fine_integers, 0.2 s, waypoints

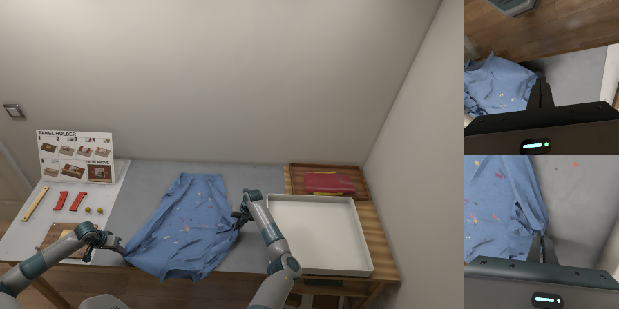R 732 -251 32, 0 25 -97, -1 -97 -25, 7. L 571 268 46, 20 -28 -94, 12 96 -26, 2. Base. Camera -80 -245 1349, 71 2 -70, 5 -100 2
73242,-25120,3184,-28888,109,14,651,57121,26816,4646,1312,28932,-3992,212,0,0,0

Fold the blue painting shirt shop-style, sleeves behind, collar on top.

73257,-25246,2831,-28991,110,-37,505,57097,26819,4668,1310,28939,-3988,105,10,1,3
